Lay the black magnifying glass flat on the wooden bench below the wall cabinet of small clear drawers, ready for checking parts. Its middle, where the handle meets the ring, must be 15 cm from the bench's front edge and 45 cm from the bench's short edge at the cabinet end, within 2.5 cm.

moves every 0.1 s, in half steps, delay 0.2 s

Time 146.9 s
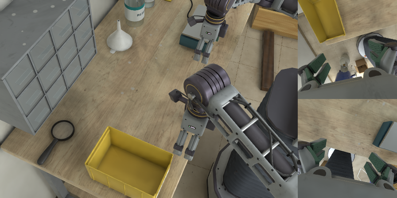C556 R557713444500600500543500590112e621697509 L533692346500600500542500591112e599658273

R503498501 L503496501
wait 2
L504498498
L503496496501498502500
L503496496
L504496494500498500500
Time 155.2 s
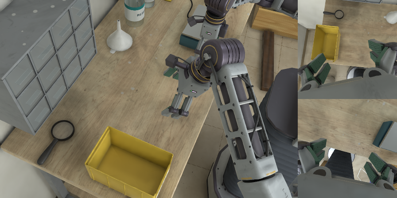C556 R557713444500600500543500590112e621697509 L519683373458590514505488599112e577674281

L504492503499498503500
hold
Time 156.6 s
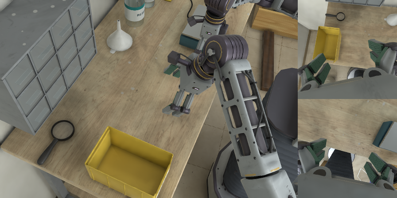C556 R557713444500600500543500590112e621697509 L519681373456589513505488599112e577674282

L483514515498498505500
L462532531497496508500
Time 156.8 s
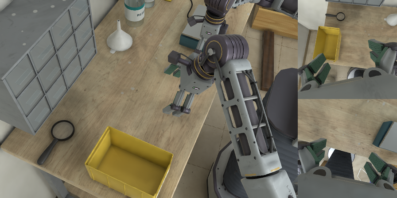C556 R557713444500600500543500590112e621697509 L519681373456589513505488599112e577673282

L445546542496492513500
L437554544495490516500e473492534
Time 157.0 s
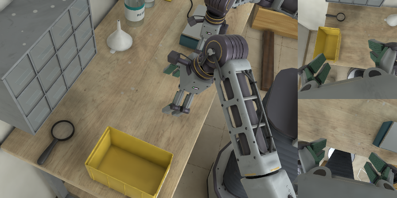C556 R557713444500600500543500590112e621697509 L517684375454588512504489599112e575673284

L433560546496490518500e471492540
L433560544496490518497e467496544
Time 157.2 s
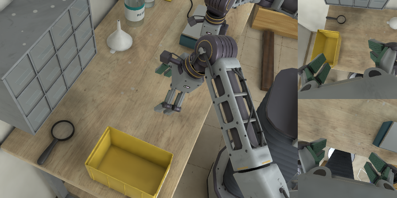C556 R557713444500600500543500590112e621697509 L510690380450586508501491600112e572672288

L429560546494490519500e464500552
L425558547495490521497e461500560
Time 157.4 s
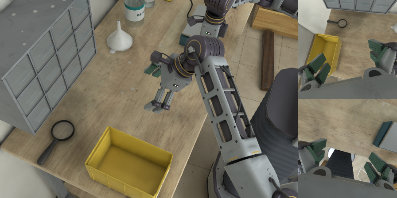C556 R557713444500600500543500590112e621697509 L502696385444583505498493600112e569672292

L426560549495490521500e462504567
L426556549494490519500e462504571
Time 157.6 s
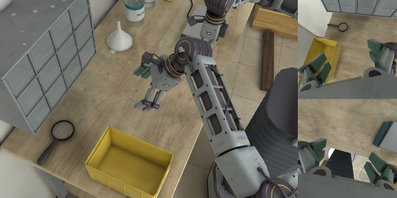C556 R557713444500600500543500590112e621697509 L494703390439579500494495600108e565672299

L428562548494490519500e463512577
L426562545497490520500e466516578
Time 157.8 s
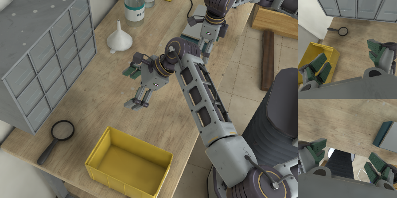C556 R557713444500600500543500590112e621697509 L488708394435576497491496600108e563672302

L425566530494490519503e468524573
L423564513494490519497e473528566
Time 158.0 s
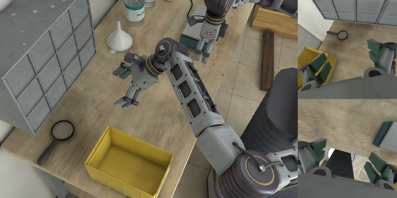C556 R557713444500600500543500590112e621697509 L477717400430571492487498599108e558673314

L424564492496492513500e481534546
L423560472497496508500e485538528
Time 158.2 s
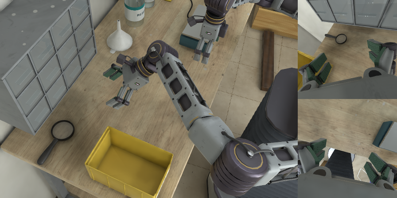C556 R557713444500600500543500590112e621697509 L469724403426566487482500598111e555676321

L424548453e491534509
L430544442e493532499
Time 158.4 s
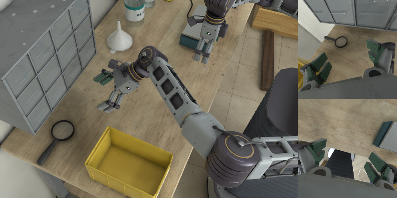C556 R557713444500600500543500590112e621697509 L460732401424563484480501598105e553680324

L440538445e495530498
L455522460e496520505
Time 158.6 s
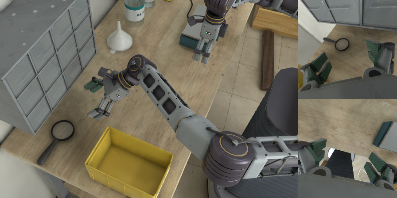C556 R557713444500600500543500590112e621697509 L452738396424562483479501598105e553683324

L477512478501500502503
R504496503 L494498492501500502503
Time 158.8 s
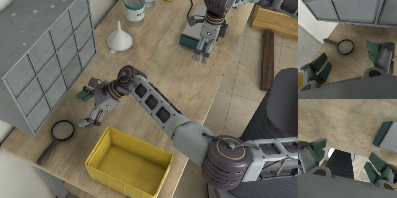C556 R557713444500600500543500590112e621697509 L446741392423562484479501598105e553684323

hold
L503496501498500501496
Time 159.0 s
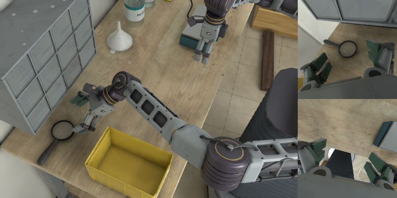C556 R557713444500600500543500590112e621697509 L443743389423562484479500598108e552685323

hold
hold
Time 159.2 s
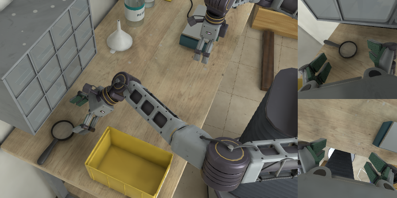C556 R557713444500600500543500590112e621697509 L443743389423562484480500598107e552685323

hold
hold
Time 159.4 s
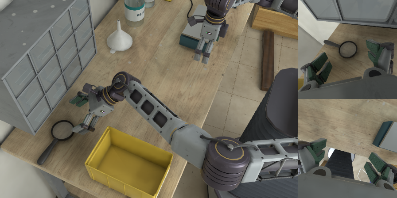C556 R557713444500600500543500590112e621697509 L443743389423562483480501598104e552685324

L493506495
L478518491
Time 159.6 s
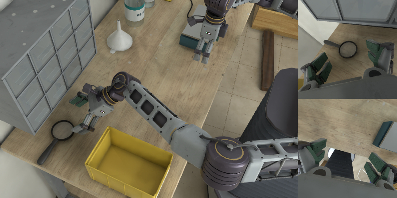C556 R557713444500600500543500590112e621697509 L443743389423562483479501598104e552685324

L460532487
L449538488501500502500
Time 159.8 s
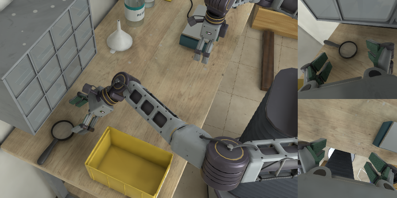C556 R557713444500600500543500590112e621697509 L441744388423562483479501598104e552687325

L457534491
L468524494
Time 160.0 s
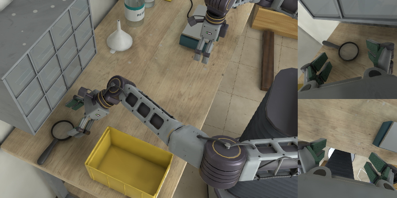C556 R557713444500600500543500590112e621697509 L436749387423562483479501598104e551690328

L478516496
L485512497
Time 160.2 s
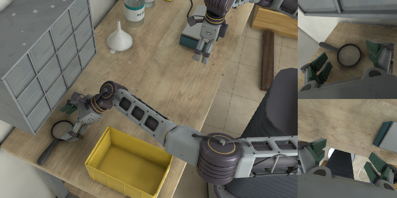C556 R557713444500600500543500590112e621697509 L432752386423562483479501598104e550692330

L492504497
L500498500
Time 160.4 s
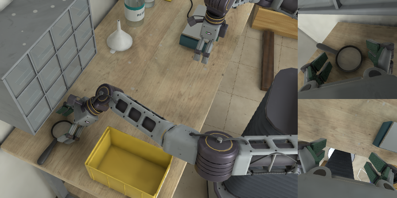C556 R557713444500600500543500590112e621697509 L428755385423562483479500598104e550695334

L505496502500500500500
L504496500500500500460
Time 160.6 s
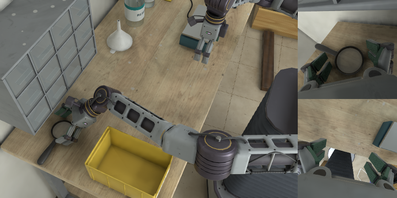C556 R557713444500600500543500590112e621697509 L427756385423561484479500598104e550695334

L504494500500500500460
L504496500500500500460
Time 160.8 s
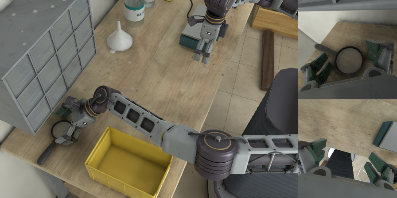C556 R557713444500600500543500590112e621697509 L427756385423562484479500598104e550695334

L504496500500500500460
L502498499500500500490
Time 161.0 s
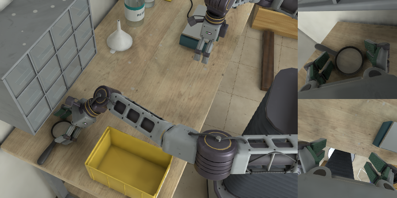C556 R557713444500600500543500590112e621697509 L428755385423562484479500598083e550695334

L502498499500500500490
L504498500500500500490
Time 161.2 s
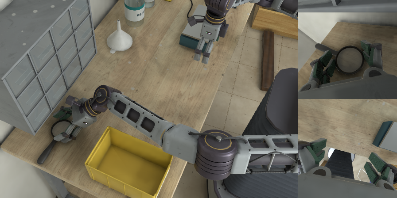C556 R557713444500600500543500590112e621697509 L428755385423562484479500598082e550695334

L511494499
L521486501e501488497
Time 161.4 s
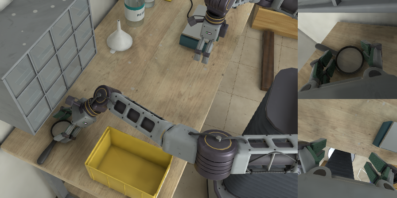C556 R557713444500600500543500590112e621697509 L427755385423562484479500598082e550695334

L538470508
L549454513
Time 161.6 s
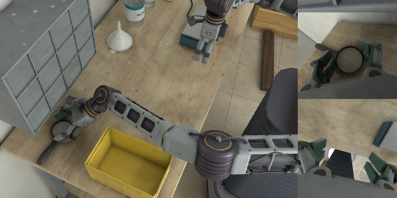C556 R557713444500600500543500590112e621697509 L429755385423562484479500598082e550694332

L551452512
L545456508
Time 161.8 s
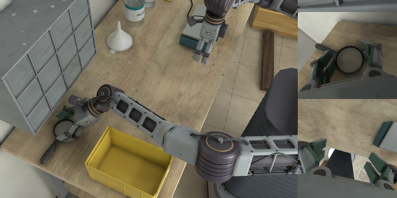C556 R557713444500600500543500590112e621697509 L433752386423562484480500598083e551690328

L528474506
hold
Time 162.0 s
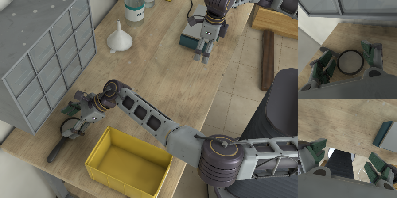C556 R557713444500600500543500590112e621697509 L438747387423561484480500598083e552688325

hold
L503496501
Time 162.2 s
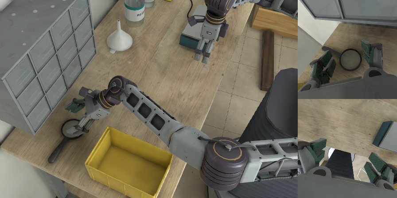C556 R557713444500600500543500590112e621697509 L440745387423562484479500598083e552687324

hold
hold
